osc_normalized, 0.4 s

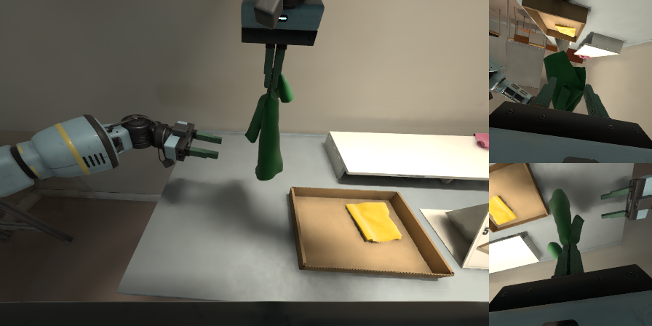R 517 -53 448, 21 0 -98, 9 100 2, 2. L 533 80 261, -6 -98 -21, 100 -6 0, 53. Base. Head 0 46. Camera 161 0 579, 70 0 -72, 0 -100 0

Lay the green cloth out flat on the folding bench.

[0.000, 0.000, 0.000, -0.024, 0.001, 0.116, 0.92, 0.026, -0.111, 0.148, 0.000, 0.001, -0.136, 0.04, 0.000, 0.000, 0.000, 0.000, 0.000]
